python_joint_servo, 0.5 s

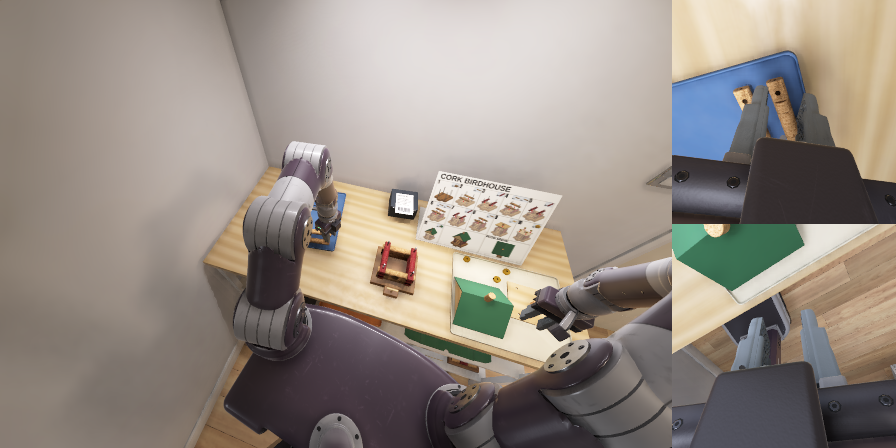R joints 28 28 14 111 0 27 -17, 379 -361 236, 0 0 -100, -20 -98 0, 30. L joints 14 43 38 78 4 22 -119, 452 279 97, 0 -3 -100, -98 19 -1, 28. Torso joints 879. Base. Head 26 55. Camera 8 31 894, 52 26 -82, 44 -90 0
right.servo_j([0.497, 0.492, 0.245, 1.935, 0.003, 0.469, -0.302])
right.gripper.move(0.030)
left.servo_j([0.245, 0.744, 0.667, 1.355, 0.078, 0.379, -2.076])
left.gripper.move(0.028)
torso.move(0.879)
base.move(0.000, 0.000, 0.000)
head.move(0.458, 0.954)

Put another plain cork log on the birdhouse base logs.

right.servo_j([0.497, 0.492, 0.245, 1.934, 0.002, 0.470, -0.301])
left.servo_j([0.426, 0.912, 0.622, 1.216, -0.005, 0.388, -1.736])
